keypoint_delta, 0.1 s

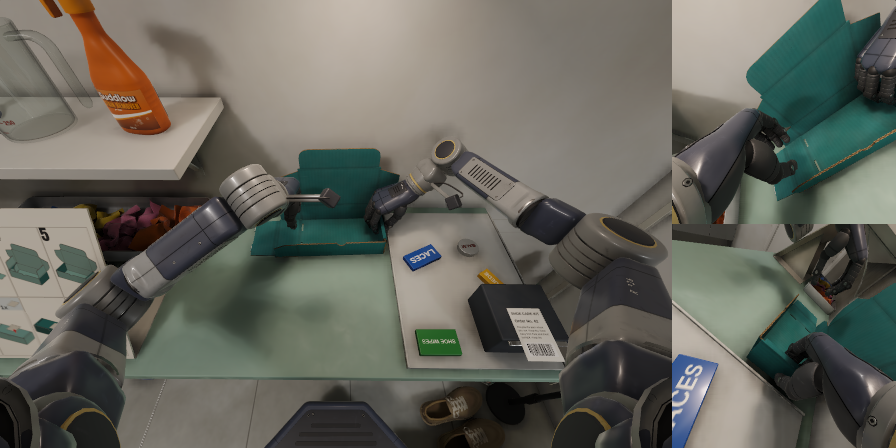R 120 531 445, -10 99 -2, -98 -11 -17, 3, tips 17 42 122, 22 61 125, 4 60 124, -12 58 121, -28 58 109. L -95 436 401, 0 99 13, 0 13 -99, 29, tips 15 -25 125, 21 -68 125, 4 -69 125, -12 -70 122, -27 -71 109. Base. Head 0 49. Camera 560, 0 76 65, 100 0 0

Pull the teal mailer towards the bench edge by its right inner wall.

R500499497496500501504501502t501528485i498482492m500492497r500498499l500501500 L500499497500499506500500497t500500500i500500500m500500499l500500500 B472502499
